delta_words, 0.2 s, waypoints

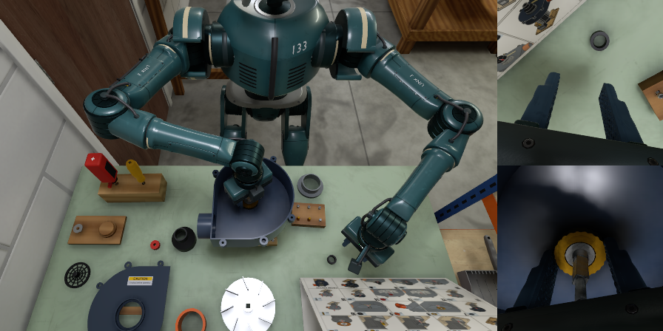R -4 703 301, 1 100 0, 83 0 56, 49. L 281 780 180, 0 100 0, -62 0 79, 43. Base. Camera 1635, -1 87 50, 100 1 0

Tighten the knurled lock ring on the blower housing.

R down 1 cw 26 close 10 L right 0 tipaway 0 B500500500
